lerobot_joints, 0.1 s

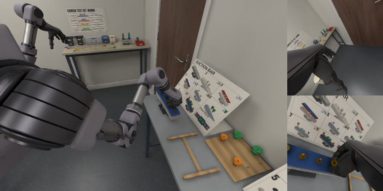R joints 26 -1 86 -36 -96 63, 552 -364 105, 0 0 -100, 32 -95 0, 20, tips 15 28 124, 22 63 125, 5 63 124, -12 43 56, -28 40 51. L joints 48 28 98 29 -108 4, 592 426 346, 0 0 -100, -100 0 0, 96, tips 15 12 123, 26 -105 124, 5 -106 125, -16 -106 122, -40 -102 103. Torso joints 516. Base. Camera -51 -409 623, 74 27 -62, 35 -94 1
{"right_j1.pos": 25.9, "right_j2.pos": -0.5, "right_j3.pos": 85.6, "right_j4.pos": -35.5, "right_j5.pos": -96.3, "right_j6.pos": 62.5, "right_grip.pos": 20, "right_thumb_x.pos": 14.7, "right_thumb_y.pos": 28.5, "right_thumb_z.pos": 124.4, "right_index_x.pos": 21.9, "right_index_y.pos": 63.1, "right_index_z.pos": 125.4, "right_middle_x.pos": 5.0, "right_middle_y.pos": 62.9, "right_middle_z.pos": 124.2, "right_ring_x.pos": -11.8, "right_ring_y.pos": 42.8, "right_ring_z.pos": 55.6, "right_little_x.pos": -27.7, "right_little_y.pos": 40.0, "right_little_z.pos": 50.6, "left_j1.pos": 48.4, "left_j2.pos": 27.9, "left_j3.pos": 98.1, "left_j4.pos": 28.9, "left_j5.pos": -108.5, "left_j6.pos": 4.0, "left_grip.pos": 100, "left_thumb_x.pos": 15.0, "left_thumb_y.pos": 12.0, "left_thumb_z.pos": 123.1, "left_index_x.pos": 25.9, "left_index_y.pos": -105.4, "left_index_z.pos": 124.4, "left_middle_x.pos": 5.0, "left_middle_y.pos": -106.2, "left_middle_z.pos": 125.3, "left_ring_x.pos": -16.1, "left_ring_y.pos": -106.3, "left_ring_z.pos": 121.7, "left_little_x.pos": -39.7, "left_little_y.pos": -102.0, "left_little_z.pos": 103.2, "t1.pos": 515.7, "forward.pos": 0.0, "left.pos": 0.0, "turn_left.pos": 0.0}

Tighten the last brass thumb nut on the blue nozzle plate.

{"right_j1.pos": 26.1, "right_j2.pos": -0.4, "right_j3.pos": 85.3, "right_j4.pos": -35.5, "right_j5.pos": -96.3, "right_j6.pos": 62.5, "right_grip.pos": 4, "right_thumb_x.pos": 16.2, "right_thumb_y.pos": 36.5, "right_thumb_z.pos": 122.9, "right_index_x.pos": 21.4, "right_index_y.pos": 59.1, "right_index_z.pos": 124.4, "right_middle_x.pos": 5.0, "right_middle_y.pos": 61.4, "right_middle_z.pos": 123.9, "right_ring_x.pos": -11.6, "right_ring_y.pos": 42.7, "right_ring_z.pos": 55.7, "right_little_x.pos": -27.5, "right_little_y.pos": 39.9, "right_little_z.pos": 50.7, "left_j1.pos": 48.4, "left_j2.pos": 27.9, "left_j3.pos": 98.1, "left_j4.pos": 28.9, "left_j5.pos": -108.5, "left_j6.pos": 4.0, "left_grip.pos": 100, "left_thumb_x.pos": 15.0, "left_thumb_y.pos": 12.0, "left_thumb_z.pos": 123.1, "left_index_x.pos": 25.9, "left_index_y.pos": -105.4, "left_index_z.pos": 124.4, "left_middle_x.pos": 5.0, "left_middle_y.pos": -106.2, "left_middle_z.pos": 125.3, "left_ring_x.pos": -16.1, "left_ring_y.pos": -106.3, "left_ring_z.pos": 121.7, "left_little_x.pos": -39.7, "left_little_y.pos": -102.0, "left_little_z.pos": 103.2, "t1.pos": 515.7, "forward.pos": 0.0, "left.pos": 0.0, "turn_left.pos": 0.0}
